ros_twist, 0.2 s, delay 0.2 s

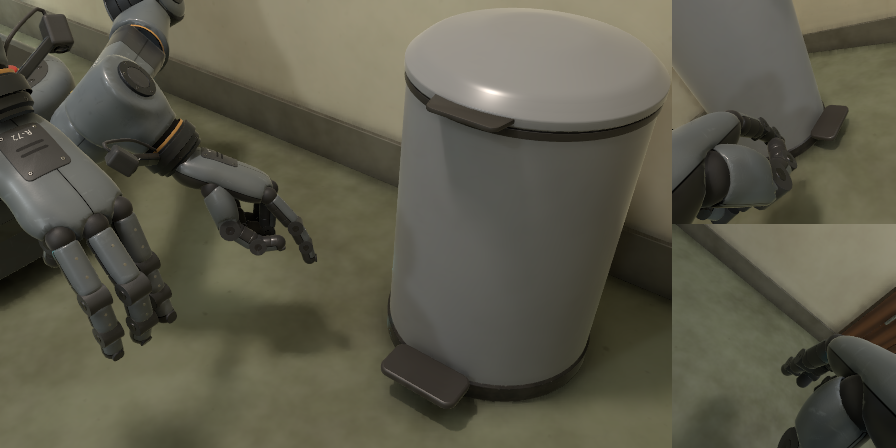R 602 -70 277, 0 0 -100, 100 0 0, 96, tips 17 -13 122, 29 106 123, 6 107 125, -18 107 121. L 552 138 140, 26 -12 -96, -64 -76 -8, 0, tips 36 -77 94, 29 -109 121, 6 -40 64, -13 -38 59. Camera 989 -277 630, -49 64 -59, 79 61 1

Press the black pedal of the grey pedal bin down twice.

finished: true
